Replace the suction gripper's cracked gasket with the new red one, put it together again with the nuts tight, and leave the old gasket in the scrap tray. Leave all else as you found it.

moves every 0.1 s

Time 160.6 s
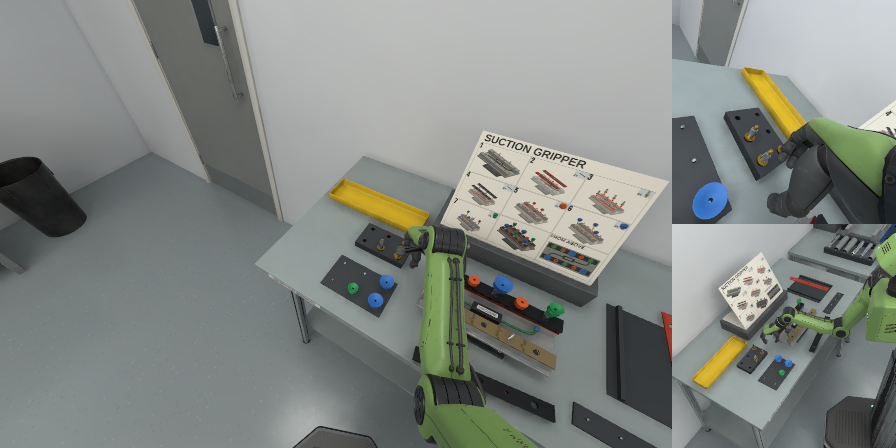C548 R555659359500600501508499600042t515518624i524575625m506576625r490540566e545629267

R515499448499508500500
R515499448499508500500
R517499450499509500500
R523499456499512500500
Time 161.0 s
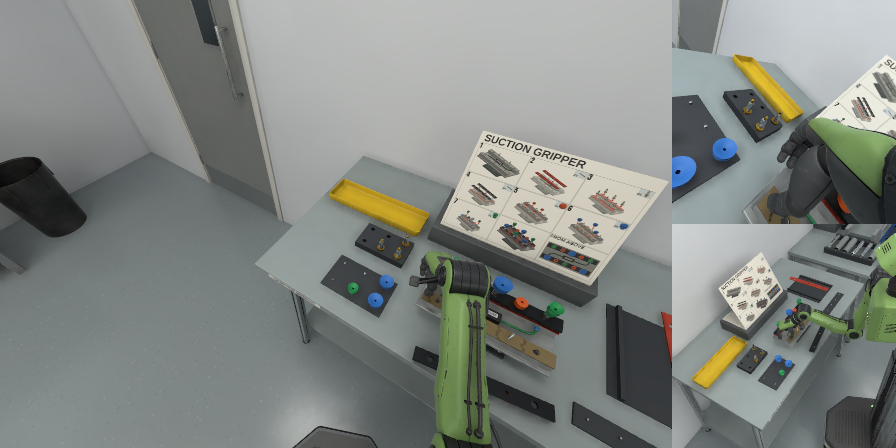C548 R561659338500600500521500598042t515518624i524575625m506576625r490540566e548636248

R529499463500514500500
R535499469500516500500
R539499473499518500500
R539498475499518500500
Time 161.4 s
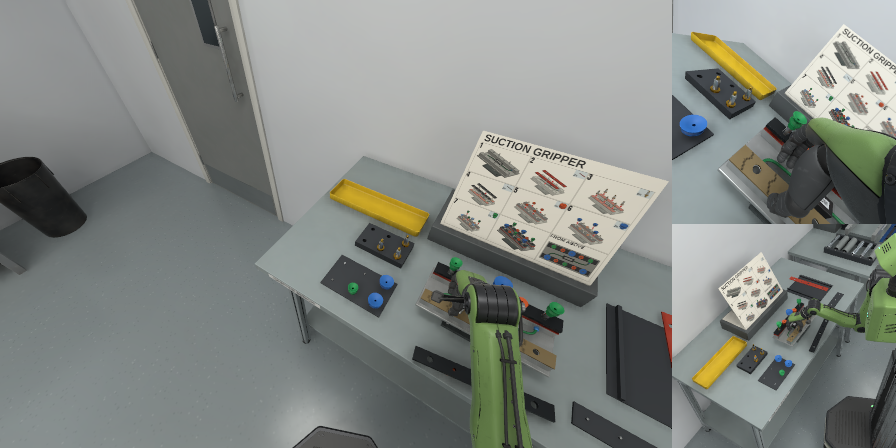C548 R575658326500600500543500590042t515518624i524575625m506576625r490540566e559637236

R537498476499518500500
R535499477500517500500
R530503480499514499500
R522509486498506498500
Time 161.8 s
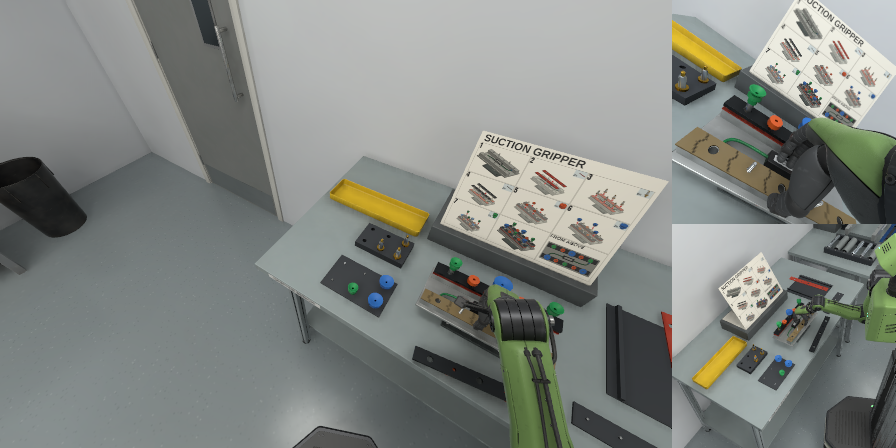C548 R588659317500600500562500579042t515518624i524575625m506576625r490540566e572634228

R513514492498499497500
R506517497498494496500
R501514499498493497500
R499508500
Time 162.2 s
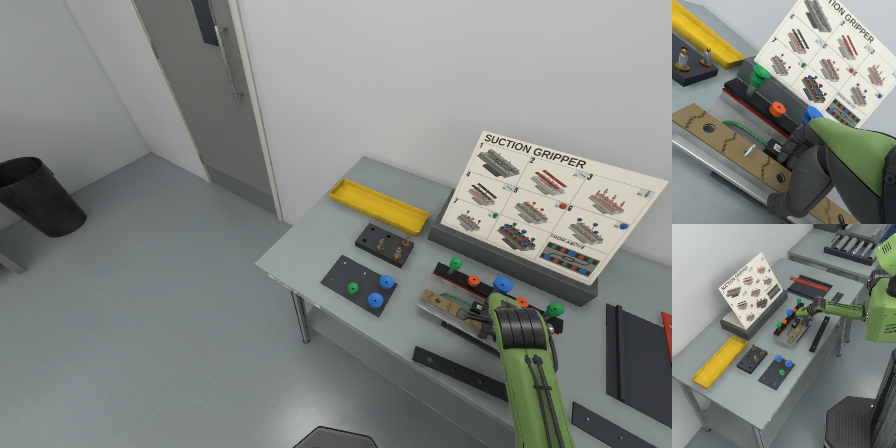C548 R591665315505600497556500583042t515518624i524575625m506576625r490540566e574633224

hold
hold
Rt500502500i500497500m500497500
Rt500505500i500495500m500495500
Ri500495500m500495500
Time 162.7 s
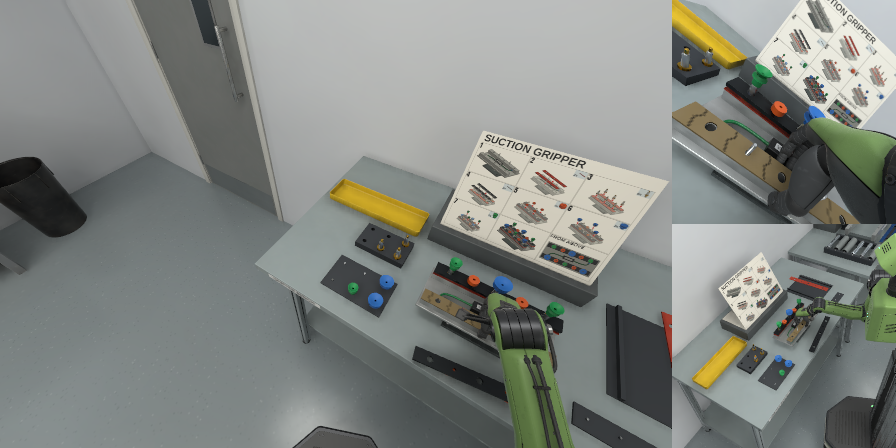C548 R591665315505600497556500583035t515521624i524571625m506572625r490540566e573633224

Rt500504500i500495500m500495500
Rt500503500i500495500m500495500
R500500500t500499500i500499500m500498500
Rt500503499i499498499m500499499
Rt500508498i499496498m500497498r500500498
Rt501512498i499494499m500495498r500500497
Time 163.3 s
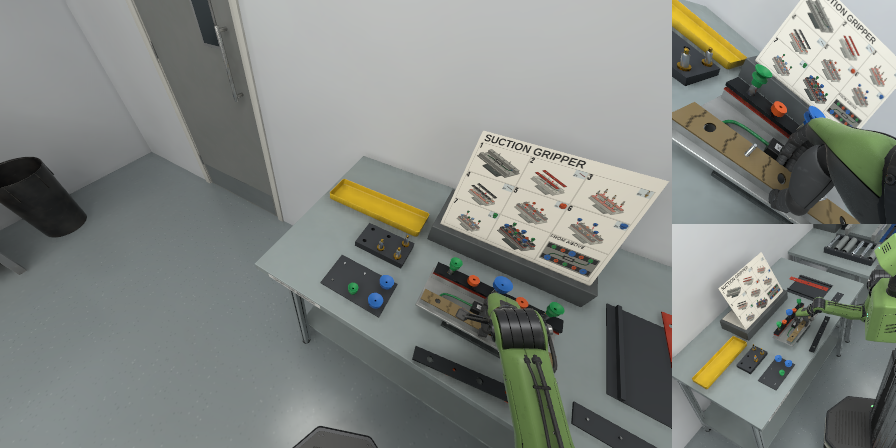C548 R591665315505600497556500583030t515523624i524569625m506569625r490540565e573633224

hold
Rr500500497
Rr500500497
hold
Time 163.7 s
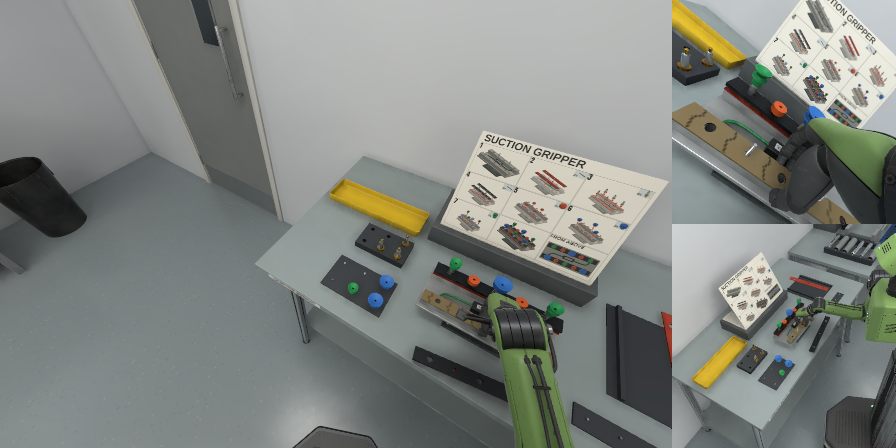C548 R591665315505600497556500583030t515524624i524569626m506569625r490540561e573633224

Rr500500497
R500498500
R500495500
R500492500499500499500r500501498
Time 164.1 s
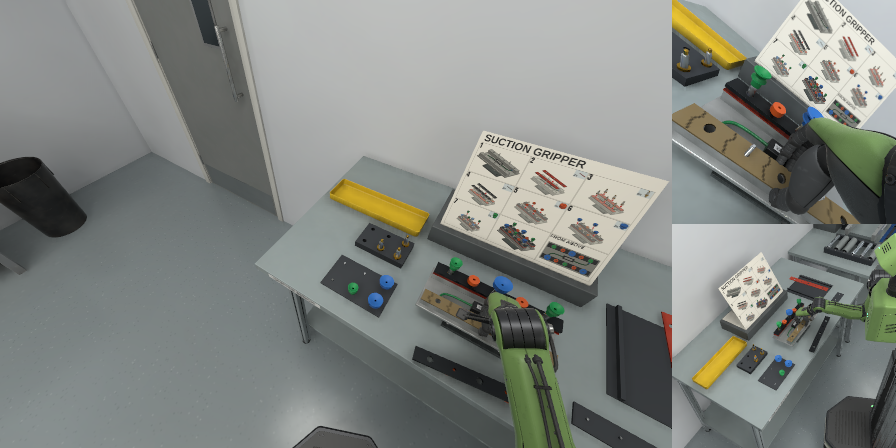C548 R591664315505600497556500583030t515524624i524569626m506569625r490540558e574633224

R500489500
R500487500499500499500
R500485501499500499500r500501499
R500480501499500498500
